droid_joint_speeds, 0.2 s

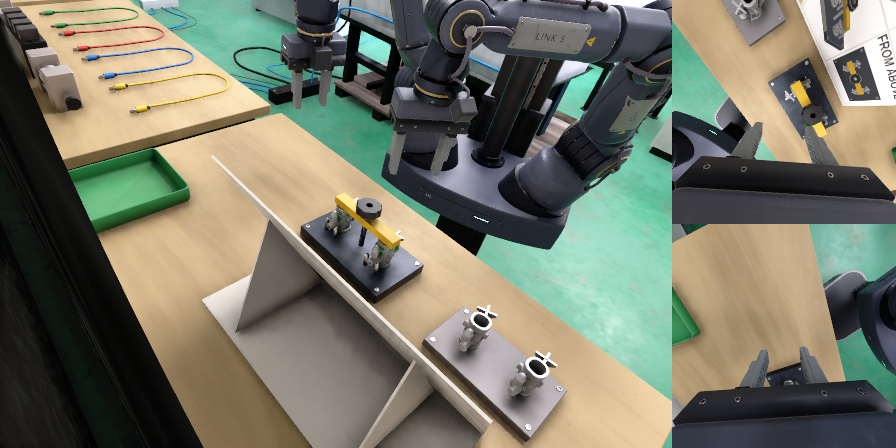R joints 41 3 39 97 -22 81 -55, 383 -318 1043, 0 0 -100, -84 55 1, 44. L joints -27 44 24 63 -30 92 -93, 471 -54 1055, -1 0 -100, 60 -80 -1, 60. Torso joints 455. Base. Camera 1045 99 1425, -67 -32 -67, -52 85 11

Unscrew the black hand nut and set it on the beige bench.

[0.07, 0.00, -0.06, 0.12, -0.01, -0.15, -0.69, 0.60, -0.02, 0.56, 0.25, -0.44, -0.35, 0.00, -1.67, 0.45, 0.000, 0.000, 0.000, 0.00]
